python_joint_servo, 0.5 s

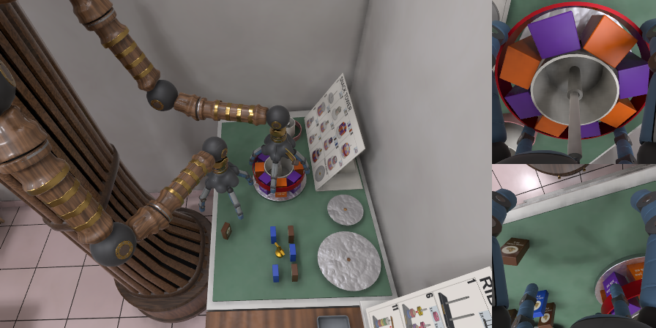R joints 60 23 -117 98 20 -87 28, 422 -17 103, 0 0 -100, 86 51 0, 195, tips 0 -108 179, 107 0 179, 0 108 179, -108 0 179. L joints -18 15 6 74 -2 -88 88, 633 109 102, 0 0 -100, -25 -97 0, 195, tips 0 117 175, 114 1 176, 0 -112 176, -115 0 175. Torso joints 666. Base. Camera 602 -698 1195, -8 60 -79, 100 0 -9
right.servo_j([1.041, 0.404, -2.045, 1.715, 0.355, -1.524, 0.491])
right.gripper.move(0.195)
right.move_thumb(0.000, -0.108, 0.179)
right.move_index(0.107, 0.000, 0.179)
right.move_middle(0.000, 0.108, 0.179)
right.move_ring(-0.108, 0.000, 0.179)
left.servo_j([-0.316, 0.257, 0.108, 1.284, -0.027, -1.535, 1.531])
left.gripper.move(0.195)
left.move_thumb(0.000, 0.117, 0.175)
left.move_index(0.114, 0.001, 0.176)
left.move_middle(0.000, -0.112, 0.176)
left.move_ring(-0.115, 0.000, 0.175)
torso.move(0.666)
base.move(0.000, 0.000, 0.000)

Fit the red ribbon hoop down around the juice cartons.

right.servo_j([0.979, 0.376, -1.955, 1.675, 0.344, -1.529, 0.458])
right.move_index(0.108, 0.000, 0.179)
right.move_middle(-0.001, 0.108, 0.179)
left.move_thumb(0.000, 0.109, 0.179)
left.move_index(0.099, 0.000, 0.180)
left.move_middle(-0.001, -0.098, 0.181)
left.move_ring(-0.098, -0.001, 0.181)
